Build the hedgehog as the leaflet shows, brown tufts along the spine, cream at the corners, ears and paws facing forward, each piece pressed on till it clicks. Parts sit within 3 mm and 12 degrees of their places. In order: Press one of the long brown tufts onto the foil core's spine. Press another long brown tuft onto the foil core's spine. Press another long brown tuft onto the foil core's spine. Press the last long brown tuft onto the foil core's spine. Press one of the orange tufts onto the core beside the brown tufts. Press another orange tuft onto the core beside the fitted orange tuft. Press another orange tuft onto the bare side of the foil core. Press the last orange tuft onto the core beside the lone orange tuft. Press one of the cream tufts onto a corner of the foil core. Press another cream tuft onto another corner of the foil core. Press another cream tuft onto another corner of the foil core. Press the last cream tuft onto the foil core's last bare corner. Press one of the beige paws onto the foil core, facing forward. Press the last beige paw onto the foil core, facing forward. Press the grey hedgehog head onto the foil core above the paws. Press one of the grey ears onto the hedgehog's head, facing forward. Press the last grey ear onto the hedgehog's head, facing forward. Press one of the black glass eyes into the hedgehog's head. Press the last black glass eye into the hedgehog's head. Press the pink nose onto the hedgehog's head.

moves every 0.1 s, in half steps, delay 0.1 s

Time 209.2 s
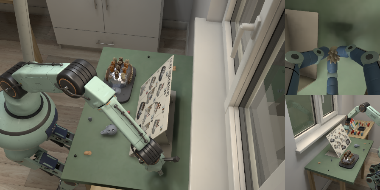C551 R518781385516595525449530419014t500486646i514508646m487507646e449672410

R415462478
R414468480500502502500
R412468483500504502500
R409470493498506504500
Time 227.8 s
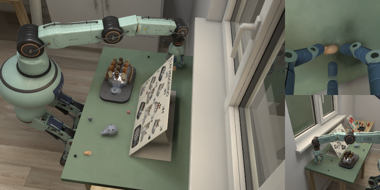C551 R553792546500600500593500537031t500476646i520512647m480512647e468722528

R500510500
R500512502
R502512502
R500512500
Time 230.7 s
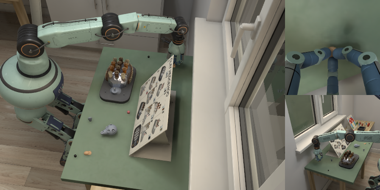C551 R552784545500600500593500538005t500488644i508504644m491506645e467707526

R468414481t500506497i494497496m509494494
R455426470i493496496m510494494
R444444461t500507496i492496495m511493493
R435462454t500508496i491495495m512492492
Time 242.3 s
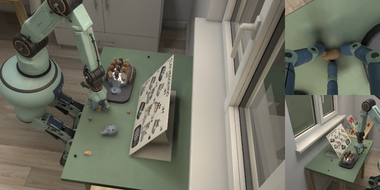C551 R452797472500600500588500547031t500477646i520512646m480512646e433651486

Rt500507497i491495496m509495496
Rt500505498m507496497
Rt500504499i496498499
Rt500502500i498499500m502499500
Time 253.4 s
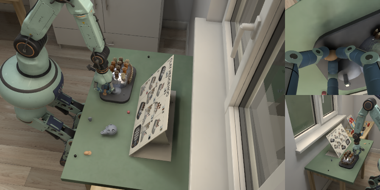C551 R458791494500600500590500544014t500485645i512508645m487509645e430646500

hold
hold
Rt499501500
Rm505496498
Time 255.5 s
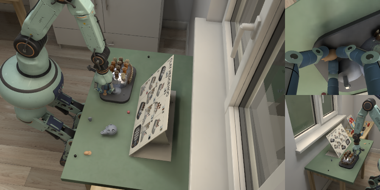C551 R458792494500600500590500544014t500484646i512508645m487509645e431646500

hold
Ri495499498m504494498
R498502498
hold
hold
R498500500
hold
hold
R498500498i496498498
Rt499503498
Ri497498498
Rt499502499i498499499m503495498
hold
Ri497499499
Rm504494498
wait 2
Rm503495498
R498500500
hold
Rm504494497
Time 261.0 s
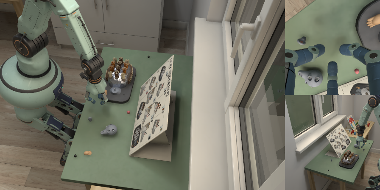C551 R452778462500600501594500534030t500477646i520511647m480511646e418641489

R483500407498518500500
R483500409498518500500t500499500i501501500m499501500
R483502407498518500500t500499500
R483502409498516502500t500498500i502501500m498501500
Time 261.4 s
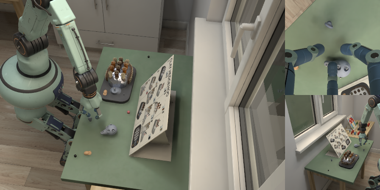C551 R448778442500600501598499521032t500476646i521512647m479512647e419644479

R483500409498516502500
R486504413498516500500
R486516417498516500500
R489526423498514500500
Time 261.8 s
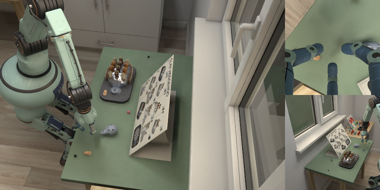C551 R445779422500600501600500509035t500474646i522513647m478513647e419649468

R492532436498512500500
R494532454498510500500
R496522474
R497512488
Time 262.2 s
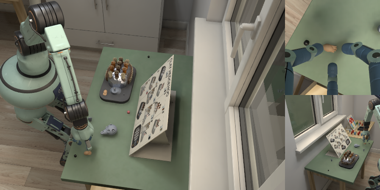C551 R443786410500600500600500500035t500474646i522513647m478513647e421656459

R497504494
R500500498
hold
hold
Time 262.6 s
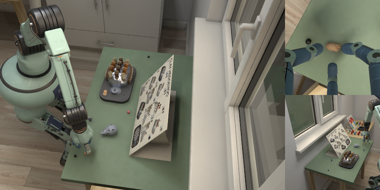C551 R443787409500600500600500500035t500474646i522513647m478513647e421656459

R501518494500498500500t500501500i498499500m502499500
R501534488500496500500t500504499i494496498m506497498
R501542488t500501500i498499499m502499499
R501538494500498500500t500504499i495497498m505497498
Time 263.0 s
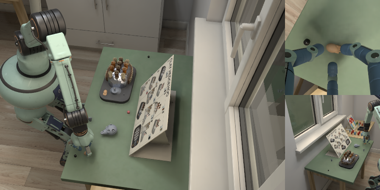C551 R443793407500600500600500502028t500477646i519511646m481511645e422660455

R500522498t500500501i500500501m500500501
R500506500t500503499i496498499m504498499
Rt500499500i502501501m498501501
Rm498501501
Rt500499501
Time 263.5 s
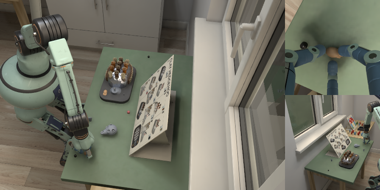C551 R443796407500600500600500503025t500478646i517510646m483510646e423662454

R498502500
R498506502
R498506502
R498504500
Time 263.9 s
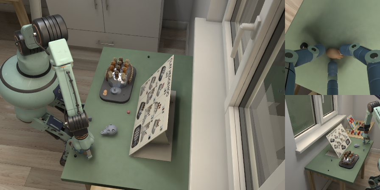C551 R443796407500600500600500503028t500477647i519511646m481511646e423663453

R500504500
hold
R500502500
R500504500
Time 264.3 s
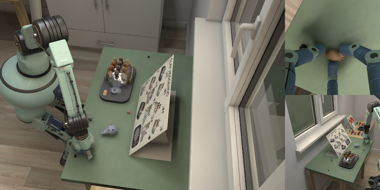C551 R443797407500600500600500503028t500477647i519511646m481511646e424663453

hold
R500500500
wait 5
Rt500505500i497498500m504498500
hold
R500502502t500505500i496498500m504498500
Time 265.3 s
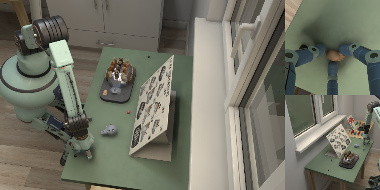C551 R443797407500600500600500503025t500480647i518510646m483510646e424663453

Rt500505500i496498500m504497500
Rt500505500i496498500m504497500
Rt500500499i496498500m500499500
Rt500502498i497498498m503498498
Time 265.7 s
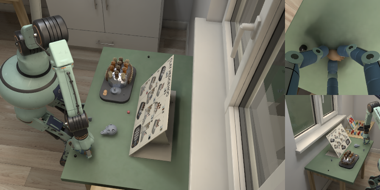C551 R443797407500600500600500503017t500484647i515509647m485509647e424663453

Rt500506497i494496496m508496496
Rt500508497i493496496m509495495
hold
R500496500t500506498m508495496
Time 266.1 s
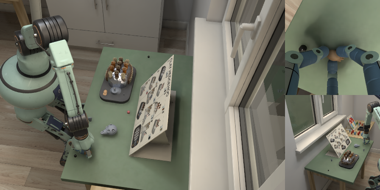C551 R443797407500600500600500503015t500485646i514508646m486508646e424663453

R500490500
R500482500500502500500
R500472500500506500500
R500458502500512500500
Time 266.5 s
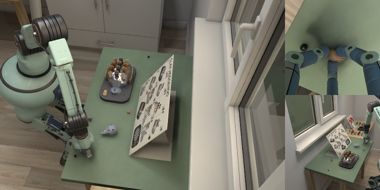C551 R443794407500600500600500502015t500485646i513508646m486508646e423661455

R502448502500520500500
R505448506500524500500
R507450513502524500500
R512458525502526500500
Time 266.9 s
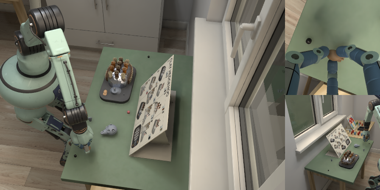C551 R444783408500600500599500486015t500485646i513508646m486508646e420654461

R518468536500526500500
R522480544500528500500
R524490546500528500500
R525498548502528500500
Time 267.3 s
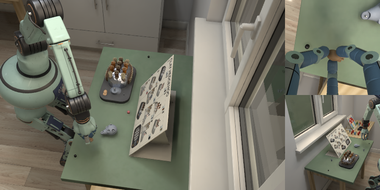C551 R448777417500600500594500466015t500485646i513508646m486508646e420649468

R525502548502530500500
R524500546500532500500
R524500546500532500500
R525500548502532500500
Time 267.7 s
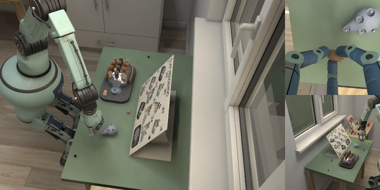C551 R453777427500600500583500445015t500485646i513508646m486508646e421648474

R525498548502532500500
R527496550500532500500
R527498552500532500500
R527498550500532500500
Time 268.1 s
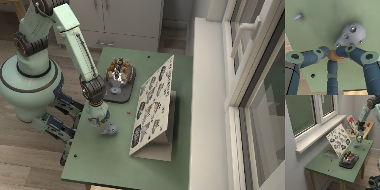C551 R459777438500600500567500426015t500485646i513508646m486508646e423646479

R525498548502532500500
R523500548502532500500
R525500550500534500500
R525500548500532498500
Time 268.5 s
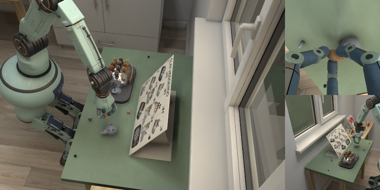C551 R464777449499600500547500412015t500485646i513508646m486508646e424645484

R525500548502532498500
R525500550502532500500
R523502550500530500500
R523500552500530500500t500506497m508496497
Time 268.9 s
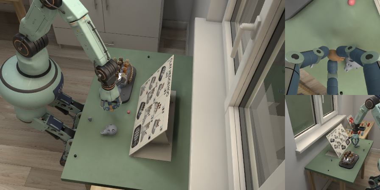C551 R470777460500600500523500403015t500485646i513508646m486508646e426645489

R523496552502530500500
R525498550502528500500
R527500548500528500500
R527502548500528500500
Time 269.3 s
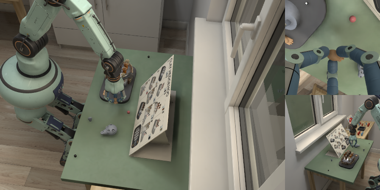C551 R475776471500600500501500400015t500485646i514508646m486508646e427645493

R525502548500526500500
R521506550502524500500
R519510550502522498500
R516522545500518498500
